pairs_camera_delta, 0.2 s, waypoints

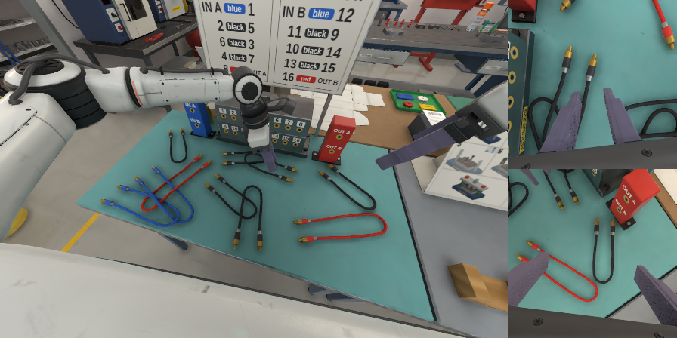R 315 -42 352, -18 35 92, 85 -42 32, 128. L 59 -20 548, 30 60 74, -6 79 -62, 34. Base. Head 10 52. Camera 1358, 0 -62 -79

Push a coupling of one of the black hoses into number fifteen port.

R: position x=+0 y=+0 z=+0 | L: position x=+16 y=+5 z=+9 rotation rx=+0.0 ry=+5.6 rz=+7.1 | base forward=+0 left=+0 turn_left=+0.0 | head pan=+0.0 tilt=-0.1
